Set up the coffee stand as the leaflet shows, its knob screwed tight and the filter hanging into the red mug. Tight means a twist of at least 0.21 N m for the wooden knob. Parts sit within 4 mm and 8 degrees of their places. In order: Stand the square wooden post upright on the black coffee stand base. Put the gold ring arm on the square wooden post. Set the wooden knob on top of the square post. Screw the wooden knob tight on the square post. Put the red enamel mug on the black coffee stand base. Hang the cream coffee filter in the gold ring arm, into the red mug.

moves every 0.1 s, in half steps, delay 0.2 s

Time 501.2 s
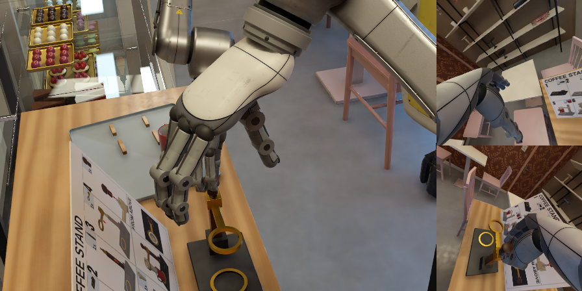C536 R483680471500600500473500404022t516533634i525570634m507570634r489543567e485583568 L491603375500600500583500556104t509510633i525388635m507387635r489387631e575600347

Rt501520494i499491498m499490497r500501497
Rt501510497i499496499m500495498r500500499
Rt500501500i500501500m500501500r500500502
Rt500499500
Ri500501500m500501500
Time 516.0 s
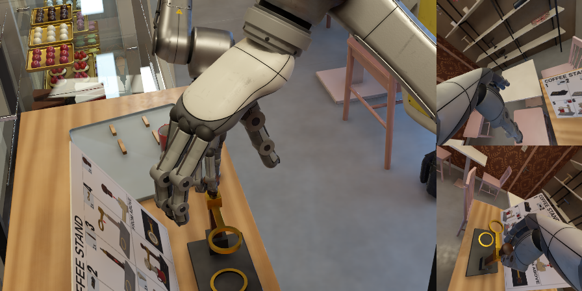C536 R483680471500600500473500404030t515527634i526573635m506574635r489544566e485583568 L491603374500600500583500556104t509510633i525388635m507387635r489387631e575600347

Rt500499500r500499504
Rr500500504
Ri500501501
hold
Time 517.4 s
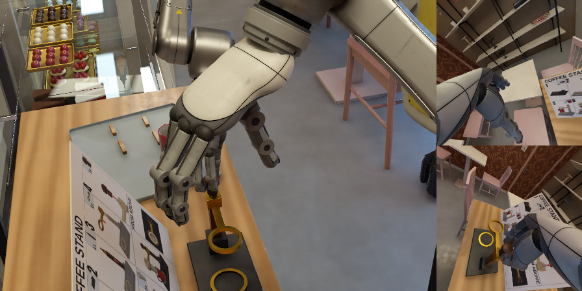C536 R483680471500600500473500404022t515531634i526569635m506569635r489544569e485583568 L491603375500600500583500556104t509510633i525388635m507387635r489387631e575600347

Rt502522493r500500497
Rt501519494i499490497m500491497r500500497
Rt501517495i499491497m500492497r500501497
Rt500509498i499496499m500496499r500500499
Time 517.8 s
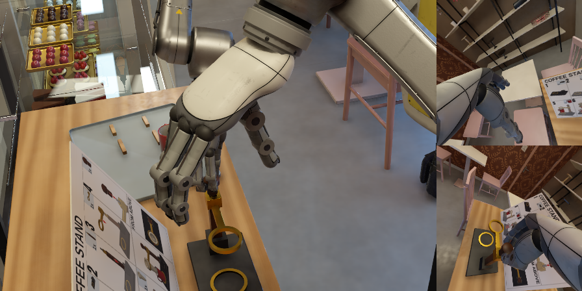C536 R483680471500600500473500404021t515531634i526568635m507569635r489544565e485583568 L491603375500600500583500556104t509510633i525388635m507387635r489387631e575600347

Rt500501500i499500500m500499500r500500502
Rt500499500i500501500m500501500
Ri500501500
Ri500501500m500501500
Rt500500499i500501500m500501500
Rt499496500i500505500m500505500
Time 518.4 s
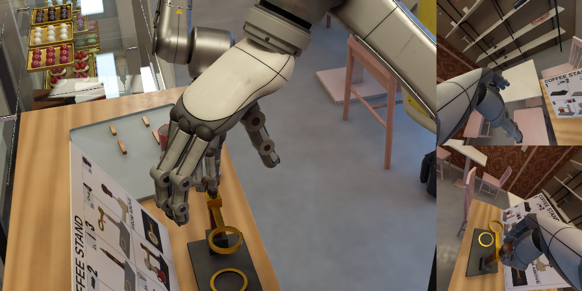C536 R483680471500600500473500404026t515529634i526571636m507571635r489544566e485583568 L491603374500600500583500556104t509510633i525388635m507387635r489387631e575600347

Rt499495500i500506500m500506500r500500502
Rr500500504
Rt500499500m500502500
Rr500500503
hold
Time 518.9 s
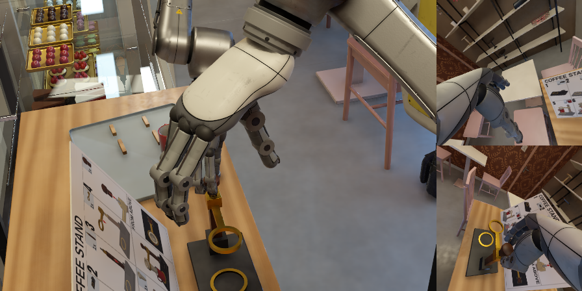C536 R483680471500600500473500404036t514524634i526576636m507577635r489544569e485583568 L491603374500600500583500556104t509510633i525388635m507387635r489387631e575600347

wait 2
Rt500503500i500496500m500497500
Rt501504500i500495500m500495500
Ri500495500m500495500
Rt501503500i500495500m500495500
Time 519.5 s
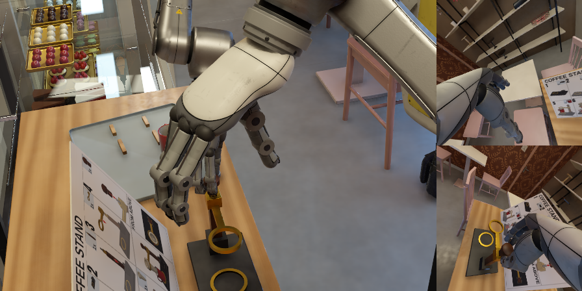C536 R483680471500600500473500404031t515527634i526573636m507574635r489544571e485583568 L491603374500600500583500556104t509510633i525388635m507387635r489387631e575600347

Rt500503500m500496500
Rt500500501
Rt500507498i499496498m500497498r500500499
Rt501516495i499492497m500493496r500500497
Rt502521493i499491497m500492496
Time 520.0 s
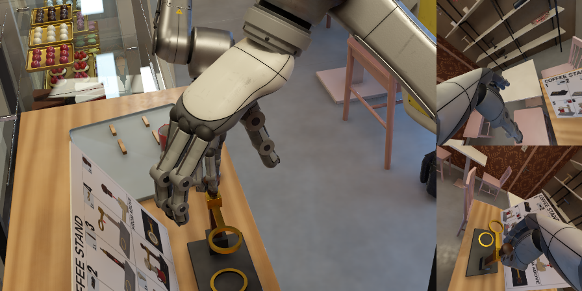C536 R483680471500600500473500404025t515529634i526569635m507570635r489544571e485583568 L491603374500600500583500556104t509510633i525388635m507387635r489387631e575600347

Rt502520494m499491497r500500497
Rt501521494i498490497m499491497r500500497
Rt502522493i498488497m499489496r500500497
Rt502521493r500500497
Rt501511497i499494498m500495498r500500499
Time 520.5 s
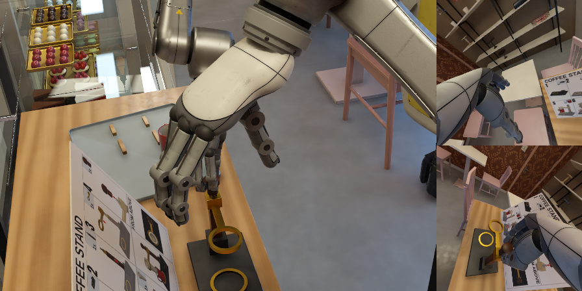C536 R483680471500600500473500404021t515531634i526568635m506569635r489544566e485583568 L491603375500600500583500556104t509510633i525388635m507387635r489387631e575600347

Rt500500499i500501500m500501500r500500502
Rt500499500
Ri500501500m500501500
Ri500501500m500501500
Rt500500499i500502500m500502500
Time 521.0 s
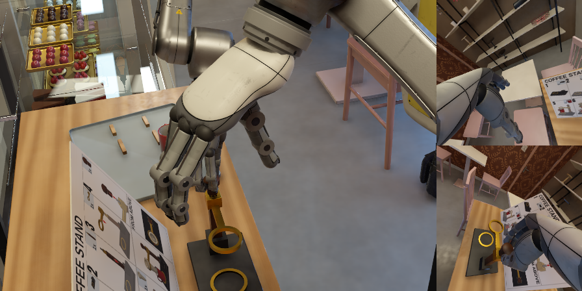C536 R483680471500600500473500404026t515529634i526570635m506571635r489544567e485583568 L491603374500600500583500556104t509510633i525388635m507387635r489387631e575600347

Rt499497500i500505500m500505500
Rt499496500i500504500m500504500
hold
Rt500499500i500502500m500501500r500500502
Rm500501500r500500503
Ri500502500r500500503
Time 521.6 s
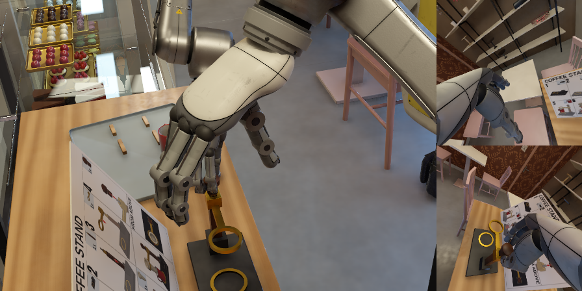C536 R483680471500600500473500404034t514525634i526574635m506575635r489544567e485583568 L491603374500600500583500556104t509510633i525388635m507387635r489387631e575600347

Rr500500502
Rm501501500
Rt500502500i499496500m501497500r500500501
Rt500503500i499495500m500496500
Rt500503501i500495500
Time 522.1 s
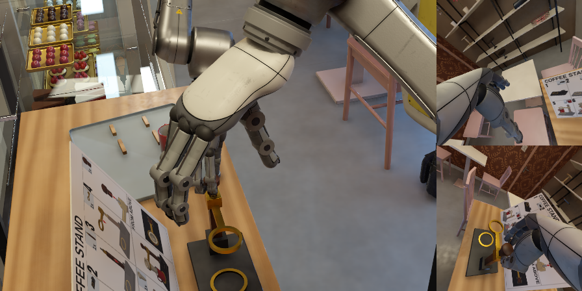C536 R483680471500600500473500404035t514525634i526576635m507576635r489544571e485583568 L491603375500600500583500556104t509510633i525388635m507387635r489387631e575600347

Rt500503501i500495500m500496501
Rt500503500i500497500m500496500
Rt500501500i500499500m501500500
Rt501510498i499496499m500497499r500500499
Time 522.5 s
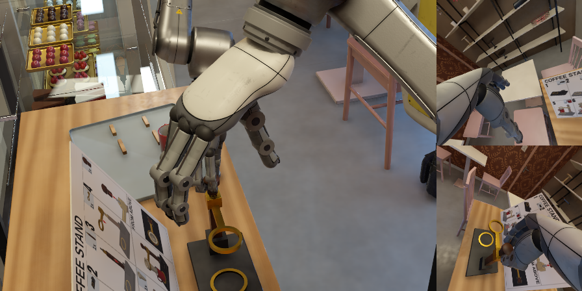C536 R483680471500600500473500404025t515529634i526570635m507571635r489544571e485583568 L491603374500600500583500556104t509510633i525388635m507387635r489387631e575600347

Rt502518495i499492497m500493497r500500497
Rt502522493i499490497m499490496
Rt501519494m499492496r500500497
Rt501519494i498490497m499491496r500500497
Rt501518495m500491497r500500497
Rt501517495m500492498r500500497
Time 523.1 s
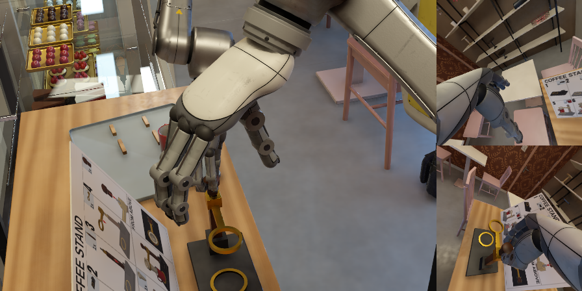C536 R483680471500600500473500404022t515532634i526569635m506570634r489544568e485583568 L491603375500600500583500556104t509510633i525388635m507387635r489387631e575600347

Rt501517495r500501497
Rt501517495m500493497r500501497
Rt500509498i500495499m500496499r500500499
Rt500501500i500501500m500500499r500499502
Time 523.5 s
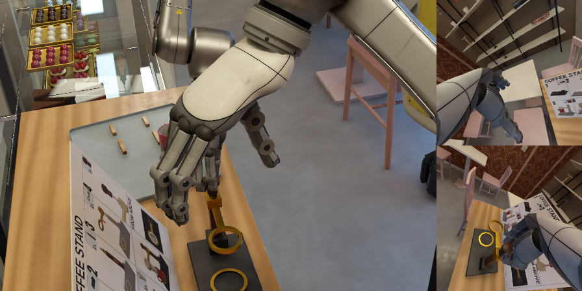C536 R483680471500600500473500404022t515531634i525569635m507569635r489545563e485583568 L491603375500600500583500556104t509510633i525388635m507387635r489387631e575600347

Rt500499500m500501500
hold
Rt500500499i500501500m500501500
Rt500499500m500501500
Rt499496500i500505500m500505500
Rt499495500i500505500m500505500r500500503
Rt499497500i500505500r500500505
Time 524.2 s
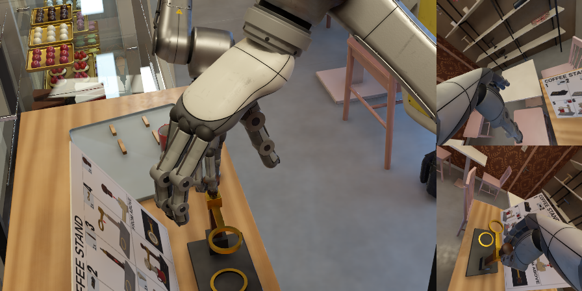C536 R483680471500600500473500404027t515528634i526571635m507572635r489544565e485583568 L491603374500600500583500556104t509510633i525388635m507387635r489387631e575600347

hold
Rr500500503
hold
Rr500500501
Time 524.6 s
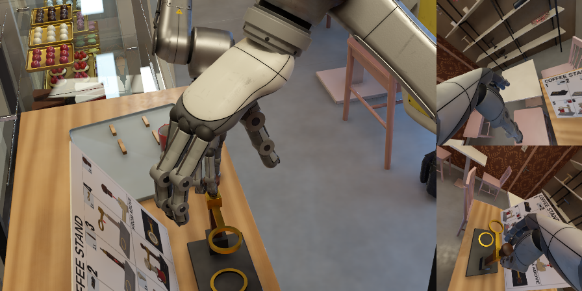C536 R483680471500600500473500404036t514524634i526576635m507576635r489544570e485583568 L491603374500600500583500556104t509510633i525388635m507387635r489387631e575600347

hold
Rt501504500i500497500m500497500
Rt501505500i500496500m500496500
Rt501505500i500496500m500496500
Rt501504500i500495500m500496500
Rt500499500i500498500m500499500
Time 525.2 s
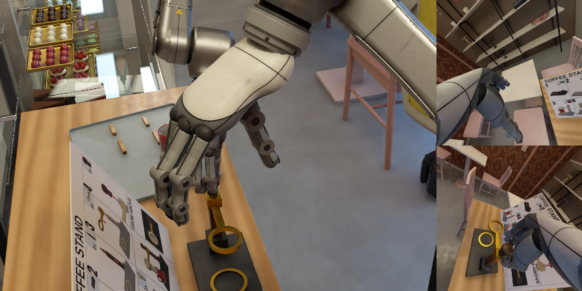C536 R483680471500600500473500404029t515528634i526574635m507573635r489544571e485583568 L491603374500600500583500556104t509510633i525388635m507387635r489387631e575600347

Rt500505498m500499499
Rt501514496i499495498m500495498r500500497
Rt502523493i499491497m500491496
Rt502522493m500490496r500500497
Rt502522493i499491497r500500497
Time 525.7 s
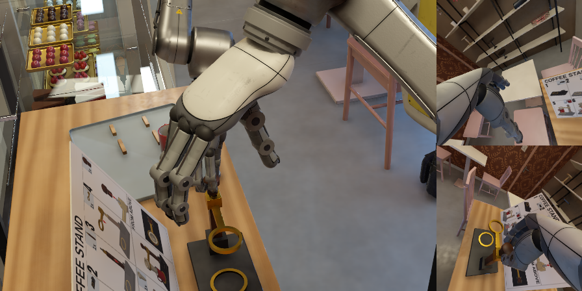C536 R483680471500600500473500404023t515531633i525570635m507571634r489544569e485583568 L491603375500600500583500556104t509510633i525388635m507387635r489387631e575600347

Rt502521493i498490497m499490496r500500497
Rt502521493r500500497
Rt502521493r500501497
Rt501511497i499495499m500495499r500500499
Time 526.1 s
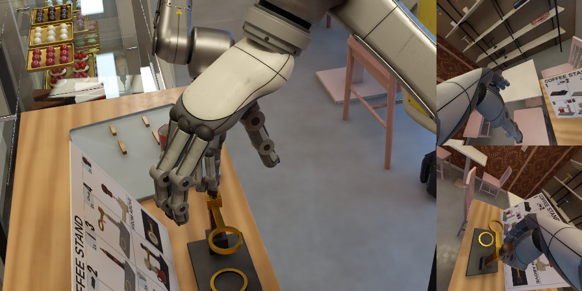C536 R483680471500600500473500404022t516532633i525569635m506570634r489544565e485583568 L491603375500600500583500556104t509510633i525388635m507387635r489387631e575600347

Rt500501500i501500500m501500500r500500502
Rt500499500m501501500
Ri500501500
Rt500500499i500501500m500501500
Ri500502500m500502500
Rt500498500i500503500m500504500
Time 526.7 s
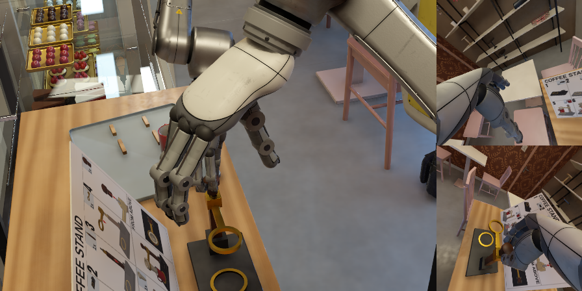C536 R483680471500600500473500404026t515529634i526571635m507571634r489544566e485583568 L491603374500600500583500556104t509510633i525388635m507387635r489387631e576600347

Rt500498500
Rt500498500m500501500
Rt500498500i500501500r500500501
Ri500502500m500501500r500499503
Rt500498501m500502501r500499504
Ri500502501
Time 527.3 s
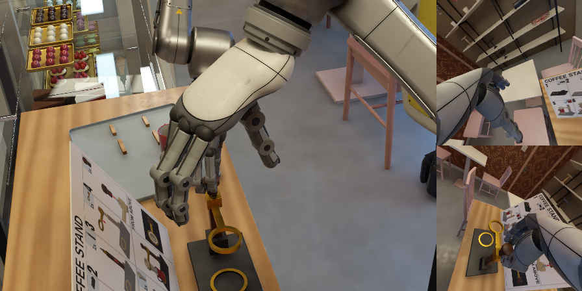C536 R483680471500600500473500404031t515527633i526574635m507574634r489544567e485583568 L491603374500600500583500556104t509510633i525388635m507387635r489387631e575600347

Rr500500502
Rt500503500i500498500m500497500
Rt501505500i500494500m500495500
Rt501505500m500495500
Rt501504500i500495500m500495500
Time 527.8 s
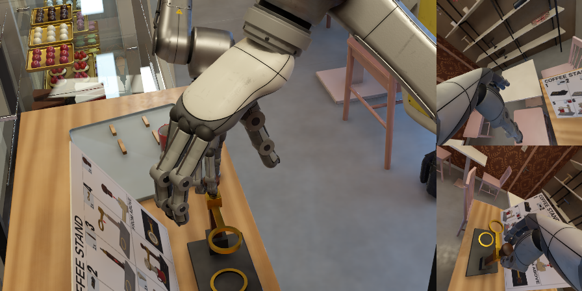C536 R483680471500600500473500404033t515526634i526575635m507575635r489543571e485583568 L491603374500600500583500556104t509510633i525388635m507387635r489387631e575600347

Rt500501500i499499500m500499500
Rt501510497i499496498m500496498r500501499
Rt501518495i499492498m499493497r500500497
Rt501519494i499491497m499492496
Rt501516496i499492498m499492497r500500497
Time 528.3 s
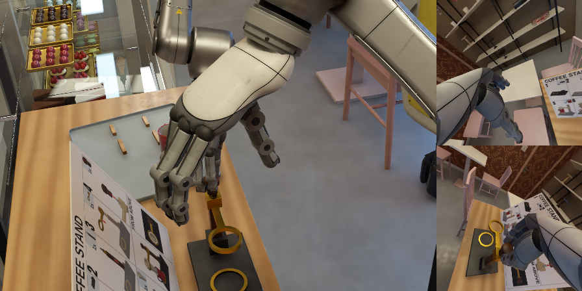C536 R483680471500600500473500404023t515531634i526569635m507570635r489544570e485583568 L491603375500600500583500556104t509510633i525388635m507387635r489387631e575600347

Rt501515496m500493498r500500497
Rt501514496r500500497
Rt501514496i499493498r500500497
Rt500513496m500494498r500501497
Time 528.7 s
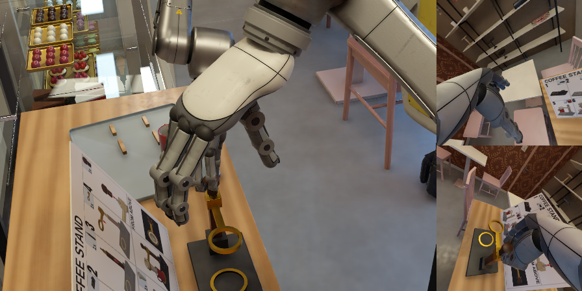C536 R483680471500600500473500404022t515531634i526569635m506570635r489543566e485583568 L491603375500600500583500556104t509510633i525388635m507387635r489387631e575600347

Rt500507498i499497499m500497499r500500499
Rt500501500i499500500m499500500r500500502
Rt500499500i500501500m500501500
Rm500501500
Ri500501500m501501500
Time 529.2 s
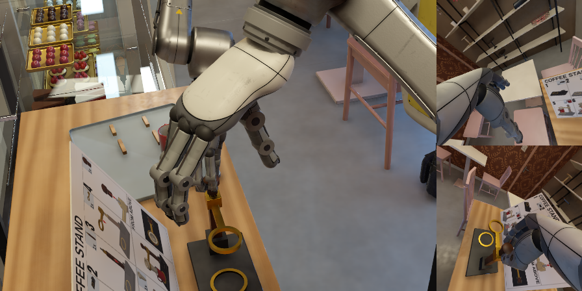C536 R483680471500600500473500404024t515530634i525569635m506570635r489544565e485583568 L491603374500600500583500556104t509510633i525388635m507387635r489387631e575600347

Rt500499500i500501500m500502500
Rt499496500i500505500m500505500
Rt499495500i500505500r500500503
Rt499497500i500505500r500500504
Rr500500504
Rr500500503
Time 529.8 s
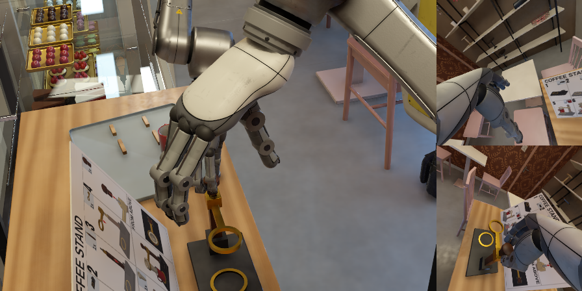C536 R483680471500600500473500404034t514525634i526575635m506576635r489544567e485583568 L491603374500600500583500556104t509510633i525388635m507387635r489387631e575600347

hold
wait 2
Rt501503500i500497500m500497500
Rt501505500i500496500m500495500
Ri500496500
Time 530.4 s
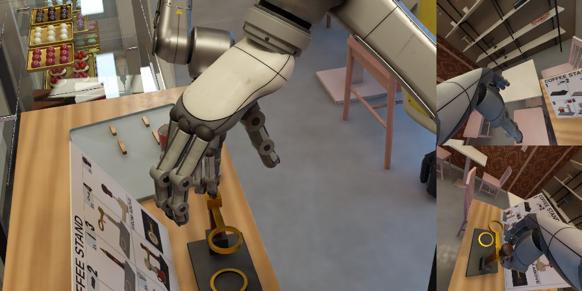C536 R483680471500600500473500404036t514525634i526577635m506576635r489544571e485583568 L491603374500600500583500556104t509510633i525388635m507387635r489387631e575600347

Rt501504500i500496500m500495500
Rt501503500i500496500
Rt500504499i500499500m500498499
Rt501511497i499497499m500496498r500500497
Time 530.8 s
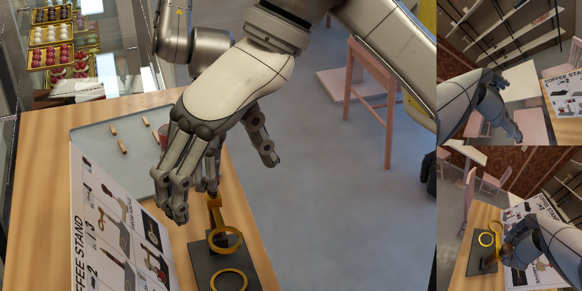C536 R483680471500600500473500404025t515529634i526570635m506570636r489544571e485583568 L491603375500600500583500556104t509510633i525388635m507387635r489387631e575600347

Rt501516495i499495498m500493497
Rt501515496i499494498r500500497
Rt501515496i499493498m500492497r500500497
Rt501515496r500500497
Rt501515496m500492497r500500497
